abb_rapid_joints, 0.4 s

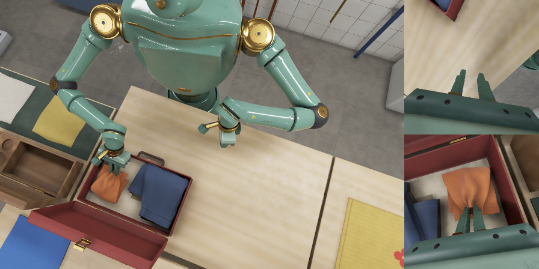R joints 53 43 -63 114 58 -104 107, 531 -228 34, 53 -14 -83, -25 -97 0, 9. L joints 76 50 -65 139 123 -132 50, 377 188 156, 17 0 -99, -97 -17 -17, 28. Torso joints 286. Base. Camera 637 142 1060, -29 -4 -96, -14 99 0
T_ROB_R: MoveAbsJ [52.9,43.5,-62.6,113.7,58.0,-104.4,106.9], vmax, fine, tool0;
T_ROB_R: g_MoveTo 9.0;
T_ROB_L: MoveAbsJ [75.5,49.7,-64.7,138.6,122.9,-132.0,50.1], vmax, fine, tool0;
T_ROB_L: g_MoveTo 27.7;
Set_torso [286.0];
Set_base [0.0,0.0,0.0];

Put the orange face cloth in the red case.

T_ROB_R: MoveAbsJ [52.7,43.3,-62.7,113.2,57.5,-104.0,106.7], vmax, fine, tool0;
T_ROB_R: g_MoveTo 49.0;
T_ROB_L: MoveAbsJ [75.5,49.7,-64.7,138.5,123.0,-132.0,50.0], vmax, fine, tool0;
Set_base [0.1,0.1,0.0];
